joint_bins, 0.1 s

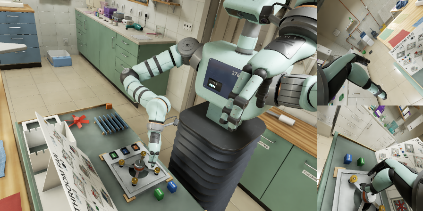R joints 50 39 -65 119 58 -79 65, 387 -18 943, 0 0 -100, 72 70 -1, 17, tips 13 19 105, 13 60 105, 5 36 63. L joints 106 75 -62 90 124 -109 76, 511 268 1368, 0 0 -100, -100 0 0, 81, tips 13 10 103, 18 -89 104, 3 -90 105. Torso joints 335. Base. Camera 797 367 1512, -62 -60 -51, -75 65 14

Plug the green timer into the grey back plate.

133 124 126 119 135 140 109 54 128 128 128 128 128 128 128 128 128 128 128 128 128 128 128 128 255 128 128 128 128 128 128 128 128 128 128 128 128 128
